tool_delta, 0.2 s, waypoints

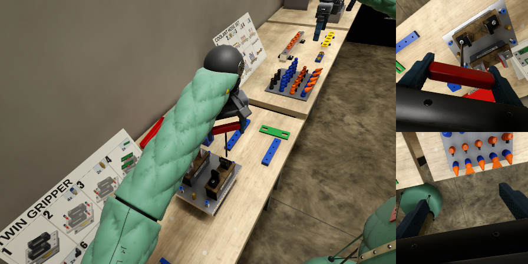R 473 420 979, 0 100 0, 54 0 84, 110. L 30 456 459, 0 100 1, -98 0 -21, 83. Base. Camera 738, -7 70 72, 99 11 0

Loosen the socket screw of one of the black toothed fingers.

R499500500500500500500 L498500516500501519477 B500500500
